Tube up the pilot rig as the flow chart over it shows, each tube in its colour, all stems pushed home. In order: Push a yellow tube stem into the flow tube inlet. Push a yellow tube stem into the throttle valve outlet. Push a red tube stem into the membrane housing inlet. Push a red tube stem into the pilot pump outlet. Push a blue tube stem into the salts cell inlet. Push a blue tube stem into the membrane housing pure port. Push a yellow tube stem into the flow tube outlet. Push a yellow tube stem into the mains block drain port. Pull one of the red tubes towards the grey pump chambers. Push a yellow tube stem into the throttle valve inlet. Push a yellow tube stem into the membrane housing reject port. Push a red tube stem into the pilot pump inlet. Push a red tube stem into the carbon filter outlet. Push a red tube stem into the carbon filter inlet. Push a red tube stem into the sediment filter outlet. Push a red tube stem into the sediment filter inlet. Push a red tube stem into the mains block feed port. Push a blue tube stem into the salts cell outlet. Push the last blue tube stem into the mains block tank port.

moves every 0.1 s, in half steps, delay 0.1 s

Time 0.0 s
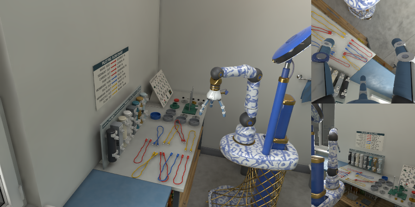C526 R595688616499600499489499401142t500418647i571541647m429541647e666640655

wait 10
R500494500
R500482500e500482500
R500466500e500464500
R500452500e500456500
R500448500e498458501
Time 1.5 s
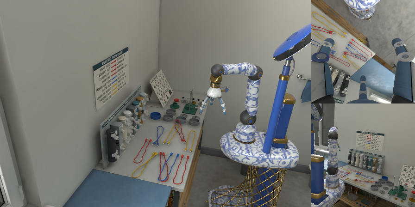C526 R596683616499600499489499401142t500418647i571541647m429541647e666636655

R500452500e498458501
R500458500e500458500
R501460502e500458500
R501466502e502458499
R500480500e504468499
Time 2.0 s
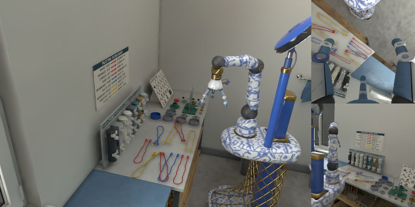C526 R596671616499600499489499401142t500418647i571541647m429541647e666625655

hold
hold
hold
hold
R449516490498492501500t500501500i499500500m501500500
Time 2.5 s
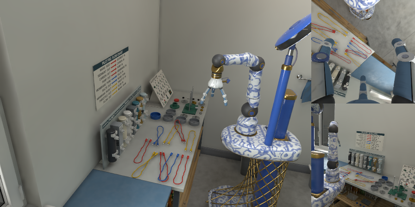C526 R595669616499600499489499401142t500418647i571541647m429541647e666621655

R404536485498482501500t500507500i494497500m506497500
R406562514496472499500t500512500i490494500m510494500
R438580550494464502500t500511500i490494500m509494500
R464590576493458504500t500509499i491495499m509495499
R471596582493454504500t500506500i491495500m509495500
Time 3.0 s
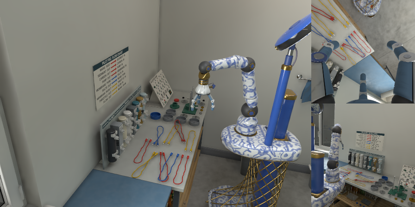C526 R578684621500600496512496401123t500430647i560535647m439535647e652623656

R481598583495454504500t500505500i491494500m510495500
R493598580495454504500t500505500i490494500m510494500
R494598575495454506500t500507500i490494500m510494500
R482598572495454506500t500508500i490494500m510494500
R468596568494454506500t500508500i490494499m510494499
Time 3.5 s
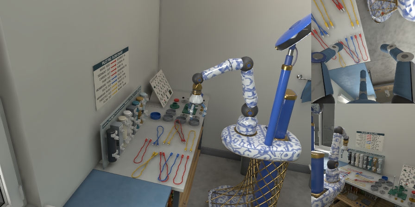C526 R573711642499600491553492415095t500440647i546527647m454527647e651623660

R457598565494454506500t500508500i490494495m510494495
R451598565496454507500t500508500i490494491m510494491
R448598564496454507500t500509500i489494487m511494487
R448598564494456508500t500510496i490494490m510494490
R448598564495456510500t500512491i490495494m510494494
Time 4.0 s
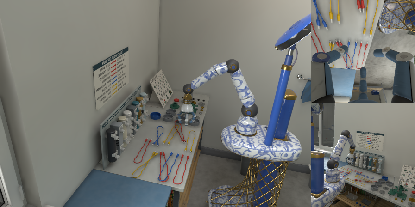C526 R561737659500599485584492446061t500453647i529517636m471517636e632631671

R450594563495456510500t500512488i491495498m509495498e436566572
R455586558497460509500t500512490i495497500m505497500e448574583
R463566545497470509500t500510494i496498500m504498500e466564575
R474544531498480507500t500508497e481548554
R488522516499490504500t500506499
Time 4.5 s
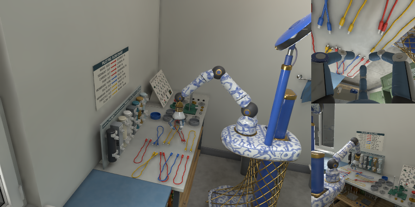C526 R550759674499598480597496478034t500471633i520512633m480512633e617649691

R495508506t500505500
Rt500495501i497498498m503498498
Rt500503500i500499500m500499500
Ri501500500m499500500
Ri501501501m499501501
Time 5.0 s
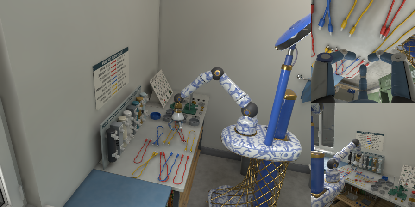C526 R548761675499598480598497481029t500475633i518510632m482510632e615652694

B502500498
B509498491
B519496481
B528495472
B533494467
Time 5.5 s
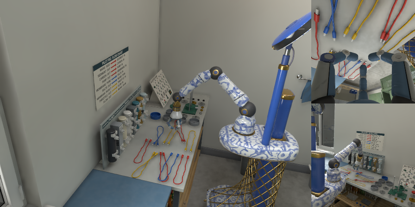C526 R544761682498598480597498477028t500478633i519511633m481511633e613652697

B535493466
B532493468
B527495472
B519497480
B509498491
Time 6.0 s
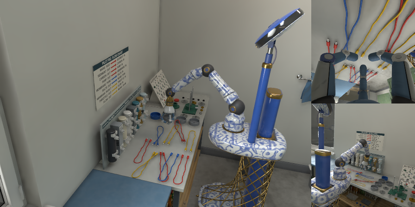C526 R532761704496598480594497466028t500478633i519511633m481511633e602652711

hold
hold
hold
hold
hold
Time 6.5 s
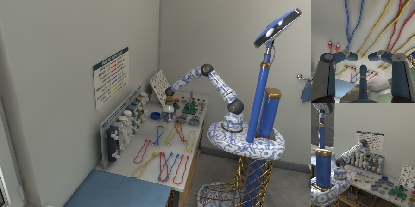C526 R531761705496598481594497465028t500478633i519511633m481511633e600652714

hold
R496510480500496500500e494508502
R492522459500492500500e485518507
R483536432500486500500e472532504
R480550412500482500500e457538490
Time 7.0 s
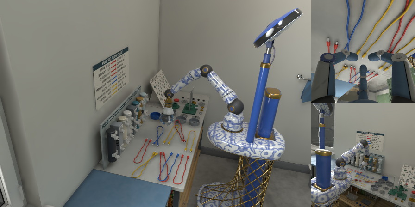C526 R530764699496598481595497469028t500478633i519511633m481511633e599654714

R479568410500482500500
R481576424501486502500
R491570457
R498554486
R502530499
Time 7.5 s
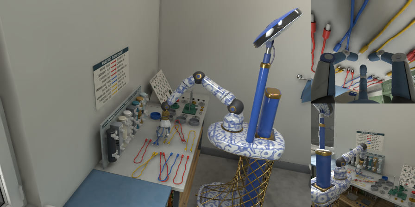C526 R526782681499598480598497481028t500478633i519511633m481511633e586666710

R501510502
hold
hold
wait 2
R502504499
R502508501
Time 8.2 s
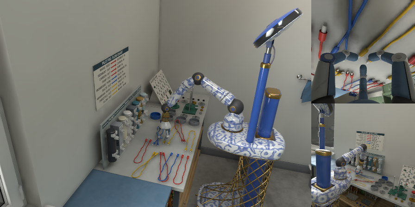C526 R526785681498598480598498480028t500478633i519511633m481511633e585668710

R502508501
R501508502
R501508502
R501508502
R502508501500502500500
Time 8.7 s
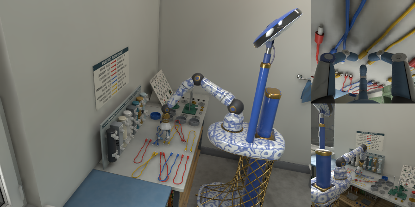C526 R526787682498598480598498480028t500478633i519511633m481511633e584669710

R502508501
R502508501
R502510501
R502510501
R500510500
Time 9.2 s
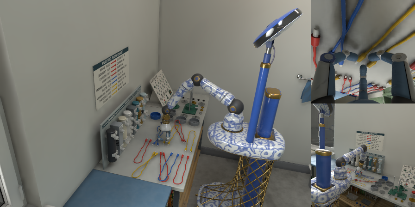C526 R527790682498598480598498480028t500478633i519511633m481511633e584671710

R500510500
R500510500
R500510500
R500510500
R500510500
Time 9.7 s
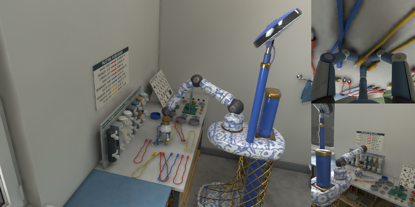C526 R527793682498598480598498480028t500478633i519511633m481511633e583673710

R500500500
hold
Ri501500501
Ri501500501
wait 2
R499504498499502498500t500501500i500499501m501499500
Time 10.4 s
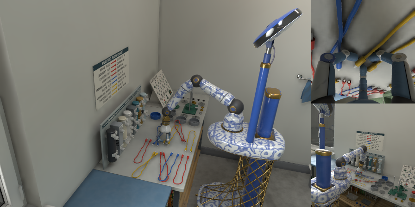C526 R527793682498598480598498480027t500478633i518511632m481511633e583673710

R501508496t500505500i496497501m504497500
R501510496
R499512498t500504500i497498501m504497500
Rt500499500i498499502m502499500
Ri498498502m500500499
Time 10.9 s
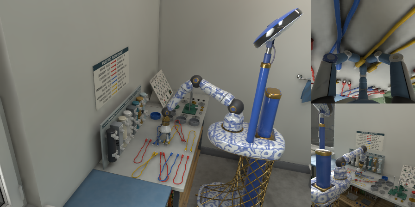C526 R527794682499598481598497479018t500483632i513508631m484509633e582674710

R499508498
R499506498i503501502m501499500
R499504498t500508496i492495495m513492492
R499500498t500517489i482489484m523486480
R499482498t500523482i475485473m528483469
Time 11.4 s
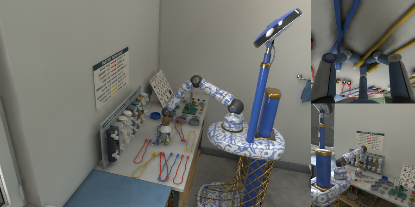C526 R527794682499598481598497479013t500483631i510507630m489508631e582674710

R500456500t500522484i478486477m522484475
R501424504501502502500t500518488i483488484m516486483
R503402510501506502500t500516490i485489487m514487486
R505390530502520501500t500518489i483488485m516486484
R506388555504534501500t500521486i480486481m518484480
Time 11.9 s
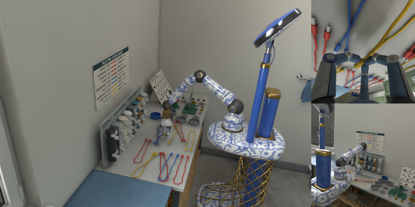C526 R527776683497598481597499475008t500484631i507507629m494508629e588663710

R509392572505544503500t500523483i478485477m521483476
R509400579504550505500t500524481i476484474m522482473
R510402583502554508500
R511402584502554508500t500524481
R509402585500554508500
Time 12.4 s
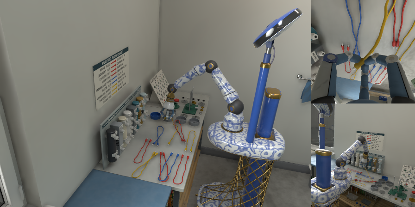C526 R529748703484598489576505435007t500485632i507507629m495508630e606644709

R509404583499552511500
R509404583499552511500
R511402584497552511500
R510402583496550514500
R509404583494550514500
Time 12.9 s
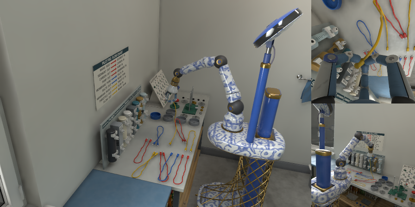C526 R531721726471596498536509407007t500485632i507507630m495509630e621633704

R509404583492550515500
R509404583490550516500
R511402584489550518500
R511402584489550518500
R509404585487548519500
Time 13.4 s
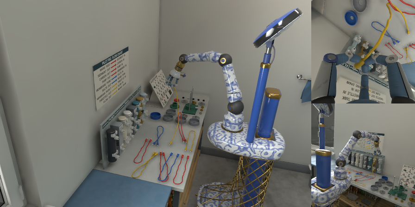C526 R533695749457590506489502401007t500485632i507507630m495509630e628630702

R506414582487546521500
R499456571487540521500
R489510552491532517500
R478566517499514511500
R474606483507494502500
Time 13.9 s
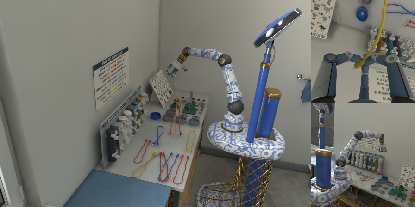C526 R532684768446583515455486412007t500485632i507507630m495509630e628632706

R473622466510486497500
R472624464511484497500
R474624464511484495500
R476624463509484495500
R475624466509484495500
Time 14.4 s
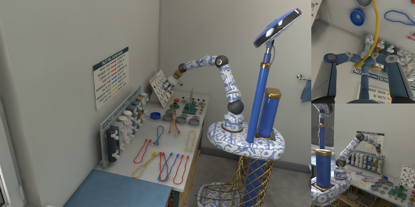C526 R525717759447583515467495406007t500485632i507507630m495509630e624635709

R475624466510484497500
R475622466510486497500
R476622468509486495500
R472624469509486495500
R469620474510486497500
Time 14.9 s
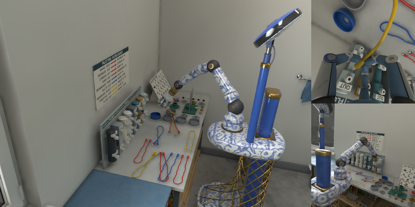C526 R518750751448584514480504402007t500485632i507507630m495509630e612645716

R458612486508490498500
R449600499504494499500
R454576506
R467548510
R481522506t500524481i476483473m523481472
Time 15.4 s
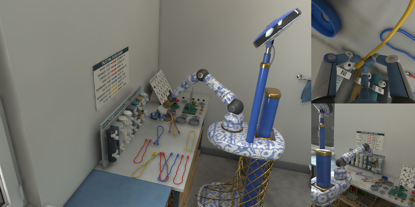C526 R507776749448584514487508401007t500485632i507507630m495509630e595664720

Rt500523482i477484475m522482474
Rt500522484i479485478m520483477
Rt500519487i482487483m516485482
hold
hold
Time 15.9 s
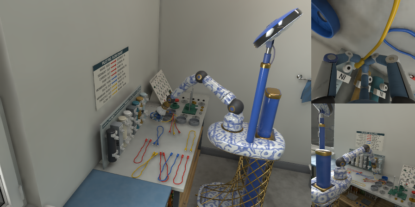C526 R505778749448584514487509401007t500485632i507507630m495509630e593668720

hold
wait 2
R491498505498504501500
R484498509494510502500
R480500508492512502500
R480500508494510502500
